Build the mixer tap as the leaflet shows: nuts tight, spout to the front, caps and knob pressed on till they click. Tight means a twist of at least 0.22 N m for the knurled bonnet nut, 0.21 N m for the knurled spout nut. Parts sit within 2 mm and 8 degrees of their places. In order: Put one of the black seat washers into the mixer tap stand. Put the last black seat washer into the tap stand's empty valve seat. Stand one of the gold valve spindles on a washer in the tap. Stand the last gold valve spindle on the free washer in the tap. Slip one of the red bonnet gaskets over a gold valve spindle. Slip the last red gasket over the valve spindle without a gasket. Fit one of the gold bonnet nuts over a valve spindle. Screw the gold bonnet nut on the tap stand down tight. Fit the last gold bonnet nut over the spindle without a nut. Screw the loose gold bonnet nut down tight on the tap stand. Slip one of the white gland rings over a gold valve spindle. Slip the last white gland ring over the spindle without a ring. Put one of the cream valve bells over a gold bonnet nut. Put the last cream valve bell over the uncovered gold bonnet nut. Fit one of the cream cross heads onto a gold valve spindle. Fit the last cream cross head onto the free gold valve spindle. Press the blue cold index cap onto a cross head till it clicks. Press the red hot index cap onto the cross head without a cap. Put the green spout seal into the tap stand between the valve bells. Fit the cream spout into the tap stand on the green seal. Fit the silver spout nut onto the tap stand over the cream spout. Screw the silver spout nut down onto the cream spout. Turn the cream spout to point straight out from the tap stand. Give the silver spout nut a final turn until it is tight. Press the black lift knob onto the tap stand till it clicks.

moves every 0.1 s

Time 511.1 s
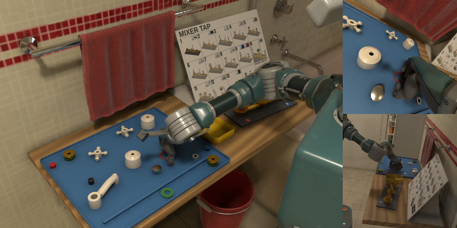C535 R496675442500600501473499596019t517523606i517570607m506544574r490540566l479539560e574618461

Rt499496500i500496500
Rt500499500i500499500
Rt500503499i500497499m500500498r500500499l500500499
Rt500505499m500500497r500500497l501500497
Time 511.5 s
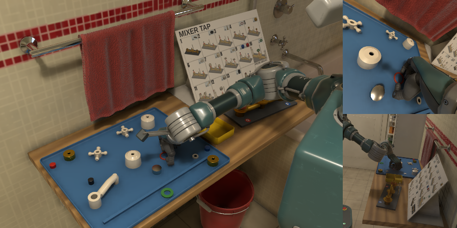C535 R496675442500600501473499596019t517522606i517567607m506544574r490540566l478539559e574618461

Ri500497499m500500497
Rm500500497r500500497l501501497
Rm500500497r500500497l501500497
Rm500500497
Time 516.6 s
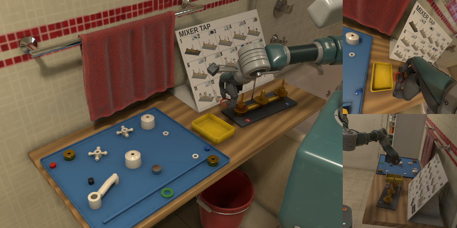C535 R545642470500600500480500598018t517524606i517569608m506545564r490542558l479541552e631592458

R540490523500502500500
R541491522500502500500
R541492523501502500500
R539494524501502500500
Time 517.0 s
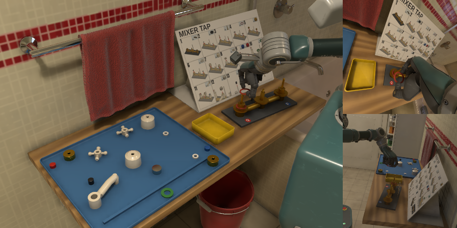C535 R562639480500600500483500598018t517524606i517569608m506545564r490542558l479541552e648587447

R537497526500502501500
R536499529500503501500e524494475
R536501530500503501500e521496477
R535501529501503502500e516497480
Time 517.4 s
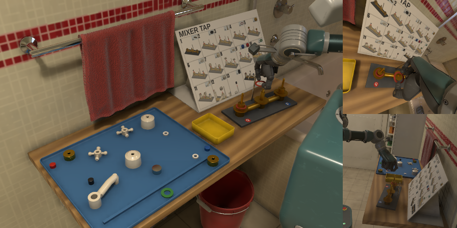C535 R577639492498600500486500599018t517524606i517569608m506545564r490542558l479541552e657584437

R534501529501503502500
R534500531501503502500
R534501532500503501500
R534501532500503501500
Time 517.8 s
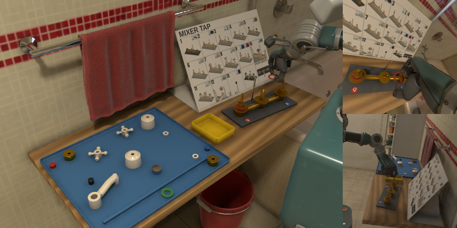C535 R591640505496600500490500600018t517524606i517569608m506545564r490542558l479541552e662582431

R533502531501503501500e503503496
R532504531501503501500
R527510529
R520516525t499502499i501495498r499501499
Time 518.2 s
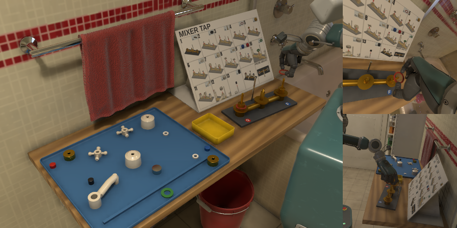C535 R603643518494600500493499600018t517524606i517569608m506545564r490542558l479541552e662582430

R511522515
R504524506
R501519500
R499512499
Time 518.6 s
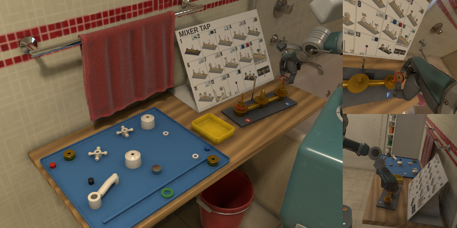C535 R605651521495600501493499600018t516524607i517569608m506545564r490542557l479541552e660582433

R499508498
R499506498
R500506498
R500507498500500501500
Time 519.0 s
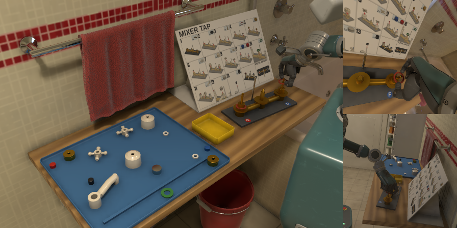C535 R605654521495600501493499600018t516524607i517569608m506545564r490542557l479541552e660582433

R500508499
R500509499e498505503
R500509499
R500508499
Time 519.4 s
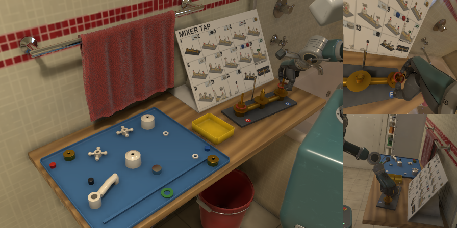C535 R605658521494600501493499600018t516524607i517569608m506545564r490542557l479541552e660583434

R500506499
R499505498
hold
hold
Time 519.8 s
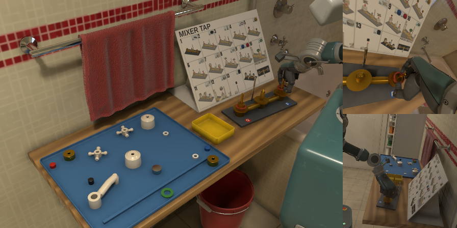C535 R605660521494600501493499600018t516524607i517569608m506545564r490542557l479541552e659583434

hold
hold
hold
R499499500
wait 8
R501500498
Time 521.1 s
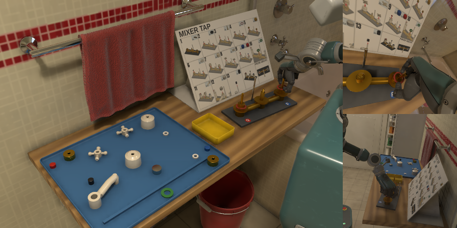C535 R605660521494600501493499600018t516524607i517569608m506545564r490542557l479541552e659584435

hold
R501501498
R500501499
R500502499
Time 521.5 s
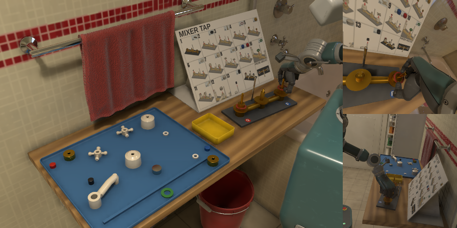C535 R605660521494600501493499600018t516524607i517569608m506545564r490542557l479541552e659583434

R499503499
R499503499
R499504499
R499505498
